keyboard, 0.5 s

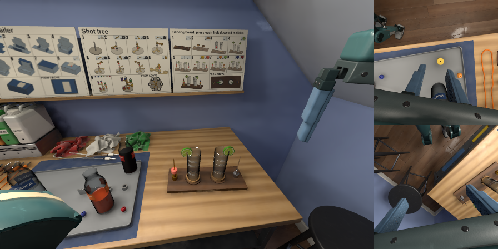R 225 104 143, 0 100 0, -90 0 44, 110. L -548 329 212, -6 97 -23, -97 0 23, 38. Base. Head 26 29. Camera 510, 0 48 88, 100 0 0

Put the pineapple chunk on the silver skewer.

L> a20 f96 s1 k1 e7
